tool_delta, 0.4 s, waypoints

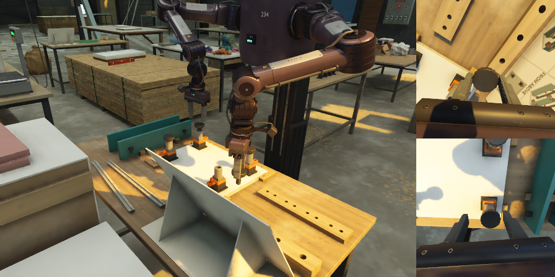R -44 447 1202, -1 100 0, -77 -1 64, 63. L 102 468 782, 0 100 0, -32 0 -95, 47. Base. Camera 625, 0 42 91, 100 -1 0

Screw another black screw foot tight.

R490505500501499414500 L446458489500500441490 B500500500
